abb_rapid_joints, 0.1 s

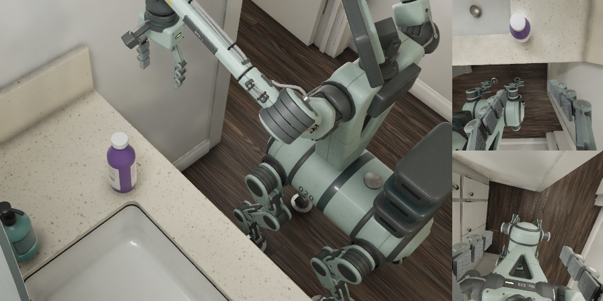R joints 136 11 -82 73 -48 115 -104, 407 28 1160, 0 0 -100, 0 -100 0, 116. L joints 16 137 -1 86 136 -109 -84, 339 489 1125, 0 0 -100, 98 18 0, 80. Torso joints 237. Camera -318 1062 2100, 35 -45 -82, -69 -71 10
T_ROB_R: MoveAbsJ [136.2,10.6,-82.0,72.8,-47.6,115.2,-104.5], vmax, fine, tool0;
T_ROB_R: g_MoveTo 116.0;
T_ROB_L: MoveAbsJ [16.4,137.5,-1.4,85.7,136.1,-108.8,-83.6], vmax, fine, tool0;
T_ROB_L: g_MoveTo 79.6;
Set_torso [236.5];

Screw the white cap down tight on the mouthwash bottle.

Stop;
